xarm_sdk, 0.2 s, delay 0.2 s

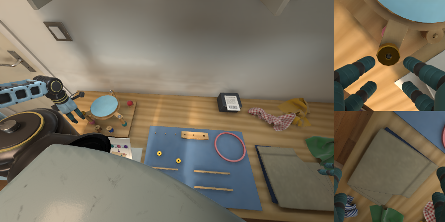R 378 -439 283, 0 0 -100, 50 87 0, 112, tips 19 -66 131, 19 66 131, -19 66 131, -19 -66 131. L 180 613 140, -9 2 -100, -27 -96 0, 34, tips 18 25 131, 19 -25 131, -19 -25 131, -19 25 131. Base. Head 29 57. Camera 112 34 719, 47 26 -84, 48 -88 0
right.set_servo_cartesian([377.6, -439.3, 282.5, 179.7, 0.1, 150.2])
right.set_gripper_position(850)
right.move_thumb(18.6, -65.9, 131.1)
right.move_index(18.6, 65.7, 131.2)
right.move_middle(-18.6, 65.7, 131.2)
right.move_ring(-18.6, -65.7, 131.2)
left.set_servo_cartesian([179.8, 613.1, 139.7, 180.0, 5.2, -15.5])
left.set_gripper_position(255)
left.move_thumb(18.2, 24.6, 131.4)
left.move_index(18.6, -25.1, 131.1)
left.move_middle(-18.6, -24.7, 131.1)
left.move_ring(-18.6, 24.9, 131.4)
base.move(0.0, 0.0, 0.0)
head.move(28.6, 57.3)

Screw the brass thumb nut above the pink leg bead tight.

right.set_servo_cartesian([377.4, -439.2, 282.6, 179.8, 0.1, 150.2])
left.set_servo_cartesian([190.1, 611.6, 140.2, 179.9, 5.2, -14.3])
left.set_gripper_position(253)
left.move_thumb(18.2, 24.6, 131.5)
left.move_index(18.6, -25.3, 131.2)
left.move_middle(-18.6, -25.1, 131.1)
left.move_ring(-18.6, 24.5, 131.3)
head.move(28.6, 57.2)
